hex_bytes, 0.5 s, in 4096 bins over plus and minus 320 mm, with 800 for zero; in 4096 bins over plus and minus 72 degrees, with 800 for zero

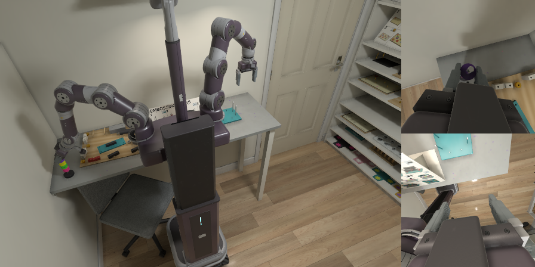R 232 707 1295, 0 100 0, 94 0 34, 94. L -845 951 953, -64 77 7, 11 0 99, 34. Base. Camera 1094, -3 65 76, 100 5 0

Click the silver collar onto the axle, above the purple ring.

8008008008008008000007F58017F68008008007C0800800800
